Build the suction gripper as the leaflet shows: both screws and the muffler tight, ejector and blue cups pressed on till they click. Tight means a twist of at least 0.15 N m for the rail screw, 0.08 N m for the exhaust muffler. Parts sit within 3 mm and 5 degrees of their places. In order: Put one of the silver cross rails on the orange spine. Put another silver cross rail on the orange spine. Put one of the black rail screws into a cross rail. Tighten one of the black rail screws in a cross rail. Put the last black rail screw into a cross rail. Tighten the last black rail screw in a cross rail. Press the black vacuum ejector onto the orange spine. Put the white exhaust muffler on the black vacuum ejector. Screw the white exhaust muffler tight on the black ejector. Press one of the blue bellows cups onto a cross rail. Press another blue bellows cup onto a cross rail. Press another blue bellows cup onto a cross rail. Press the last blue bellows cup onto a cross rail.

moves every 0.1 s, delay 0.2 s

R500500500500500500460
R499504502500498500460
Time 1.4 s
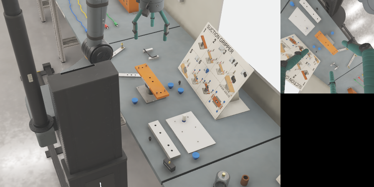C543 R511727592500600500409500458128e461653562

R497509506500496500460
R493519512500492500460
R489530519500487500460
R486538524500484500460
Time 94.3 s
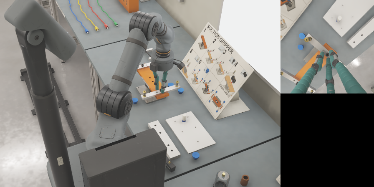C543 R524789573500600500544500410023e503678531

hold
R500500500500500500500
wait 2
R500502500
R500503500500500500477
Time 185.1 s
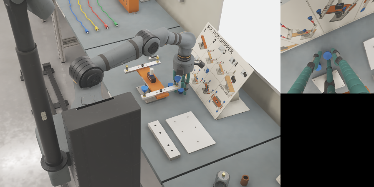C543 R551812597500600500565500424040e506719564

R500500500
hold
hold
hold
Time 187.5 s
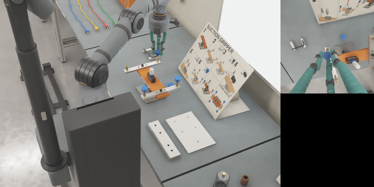C543 R521777630500600500579500438028e490703580

R500502500
R500503499
R500503499
R500503500
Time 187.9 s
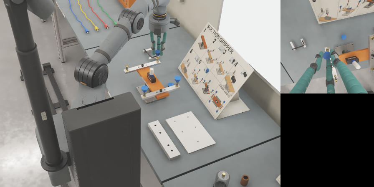C543 R521777630500600500579500438028e490703580

R500504500
R500504500
hold
hold
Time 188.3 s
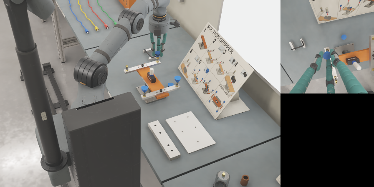C543 R521778630500600500579500438028e490703580

hold
hold
R500500500500500500490
R500500500500500500490
R500500500500500500490
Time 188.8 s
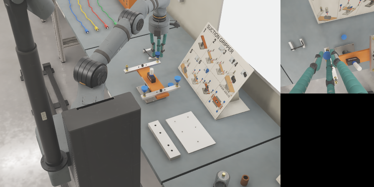C543 R521779630500600500579500438029e490704580

hold
hold
hold
R500501500
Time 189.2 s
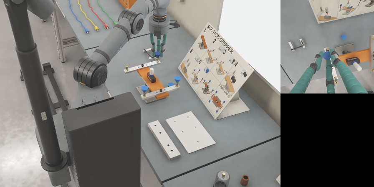C543 R521779630500600500579500438029e490704580

R500504500
R500507500
R500509500
R500512500
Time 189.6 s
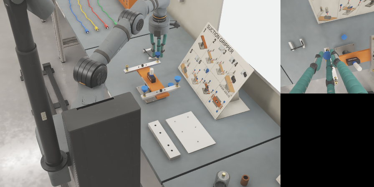C543 R521779630500600500579500438029e490704580

R500515501
R500516501
hold
hold
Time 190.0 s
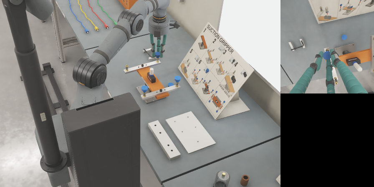C543 R521780629500600501579501438029e490704580

hold
R500511501
R500507501
R500502501
R500498501
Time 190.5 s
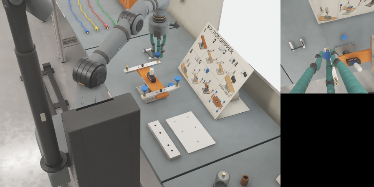C543 R521780629500600501579501438029e490704580

R500497500
hold
hold
R499498501
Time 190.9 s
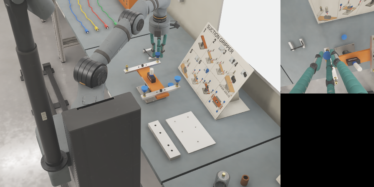C543 R521780630499600500579501438029e490704580

R499500501500500499511
hold
R500500500
hold
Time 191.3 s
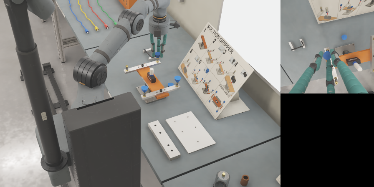C543 R521779630500600501579500438033e490704580

hold
hold
hold
R499494500
R500487499
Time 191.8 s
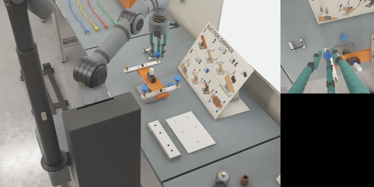C543 R522779630500600500579500438040e490704580

R503482496500498500500
R508483490500497500500
R516491478499495500500
R524501468499493500500e508494484
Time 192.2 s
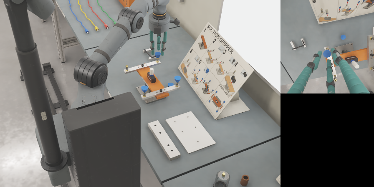C543 R522775629500600500579500439040e490701579

R527515464500491501500e509500480
R526528465500490500500e511504483
R521539472500491500500
R514547481500491500500
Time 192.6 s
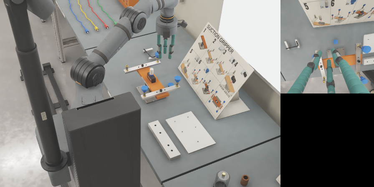C543 R531775617500600500585500448040e493698572

R508549489499491499500
R504546495499492499500
R501533499
R500520500501499499500
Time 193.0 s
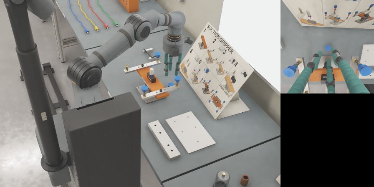C543 R538794608499600500592500461040e497705569

R500508500
hold
R500500501500500500500
hold
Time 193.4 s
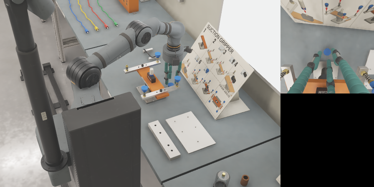C543 R538805607500600500593500464040e498711569

hold
R501504500
R501509500
R501513501
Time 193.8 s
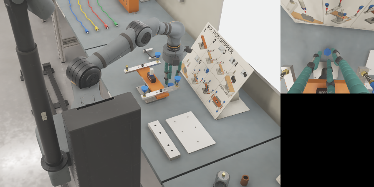C543 R538805607500600500593500464040e498711569

R500514501
R500512500
R500510499
R501505500
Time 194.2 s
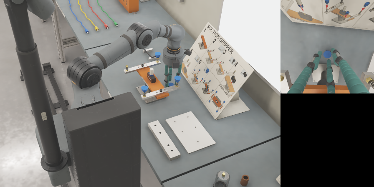C543 R539810608500600500593500464040e499715570

R500502500
hold
hold
hold
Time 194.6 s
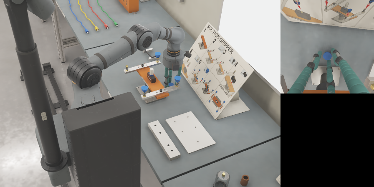C543 R539812608500600500593500464040e499716570

R501500500500500500487
hold
R500500500
hold
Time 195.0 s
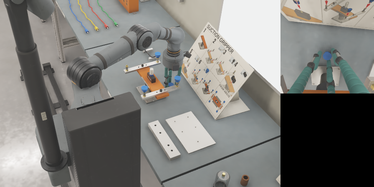C543 R539812607500600500593500464038e499716570

hold
R500500500
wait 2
R500492500
R500481500
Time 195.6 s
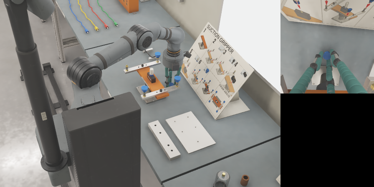C543 R539812607500600500593500464029e499716570

R497466500
R492455501
R482451502
R473453502
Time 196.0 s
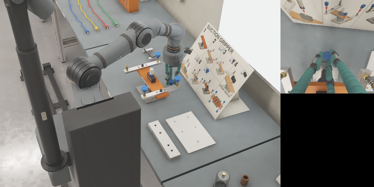C543 R539804607500600500593500464029e498711569

R462460503
R453469503
R447478504
R445485505
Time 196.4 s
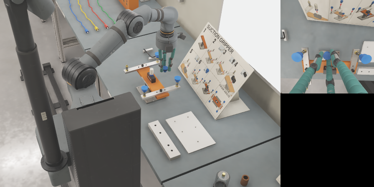C543 R528784608501600501593500464029e487696567

R445490505
R446493505e463492497
R449496504e465494495
R454499503e470495496
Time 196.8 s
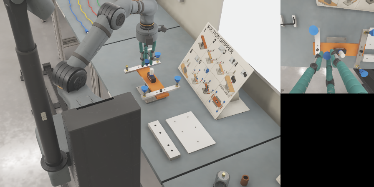C543 R504777610501600501593500464029e470687564

R466503502e478499497
R480506502
R492505501
hold
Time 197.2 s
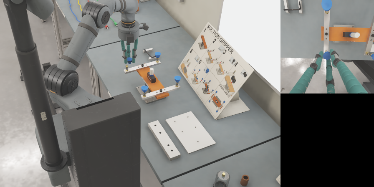C543 R485776612501600500593500464029e456685562

hold
R499501499
R498502499
hold
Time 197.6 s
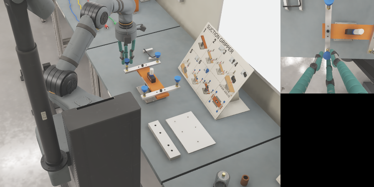C543 R483777612500600500593500464029e455686563

R499501500
R500502500
R500503500
R500503500
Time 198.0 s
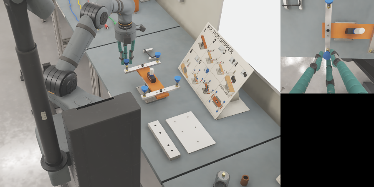C543 R482778612500600500593500464029e455686562

R500503500
R500503500
hold
hold
